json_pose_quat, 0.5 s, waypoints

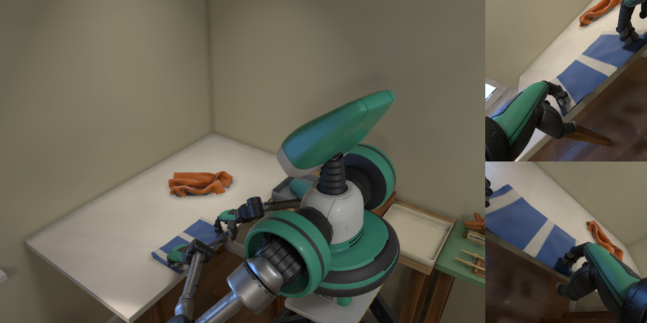R 473 -103 14, 12 -1 -99, 99 -5 12, 41, tips 15 19 124, 24 75 125, 6 75 125, -10 40 66, -21 39 59. L 474 116 15, 12 -3 -99, -97 20 -12, 42, tips 15 -18 124, 24 -75 125, 7 -76 126, -10 -41 66, -21 -39 60. Base. Camera -325 833 1072, 52 -68 -51, -79 -61 0
{"right": {"position": [0.473, -0.103, 0.014], "rotation": [0.045, 0.722, 0.689, 0.042], "gripper": 0.041, "thumb": [0.015, 0.019, 0.124], "index": [0.024, 0.075, 0.125], "middle": [0.006, 0.075, 0.125], "ring": [-0.010, 0.040, 0.066], "little": [-0.021, 0.039, 0.059]}, "left": {"position": [0.474, 0.116, 0.015], "rotation": [0.039, -0.632, 0.773, -0.048], "gripper": 0.042, "thumb": [0.015, -0.018, 0.124], "index": [0.024, -0.075, 0.125], "middle": [0.007, -0.076, 0.126], "ring": [-0.010, -0.041, 0.066], "little": [-0.021, -0.039, 0.060]}, "base": [0.000, 0.000, 0.000]}

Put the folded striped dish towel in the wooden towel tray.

{"right": {"position": [0.457, -0.103, 0.007], "rotation": [0.108, 0.716, 0.681, 0.106], "index": [0.024, 0.074, 0.125], "middle": [0.007, 0.075, 0.124]}, "left": {"position": [0.457, 0.115, 0.007], "rotation": [0.094, -0.626, 0.766, -0.115], "gripper": 0.041, "thumb": [0.015, -0.019, 0.124], "middle": [0.006, -0.074, 0.125], "little": [-0.021, -0.040, 0.059]}}
